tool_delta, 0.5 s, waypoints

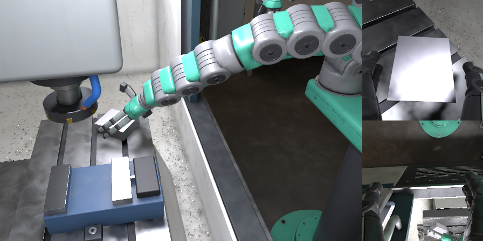R 273 384 1008, 0 100 0, 19 0 -98, 126, tips 0 -75 146, 12 74 147, -12 74 147. L -202 600 835, -67 67 31, 42 0 91, 126, tips 0 75 145, 12 -74 147, -12 -74 147. Camera 639, 0 59 81, 100 0 0

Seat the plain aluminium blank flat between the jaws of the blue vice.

R500500500 L493499512501501500500t500497500i500503500m500503500
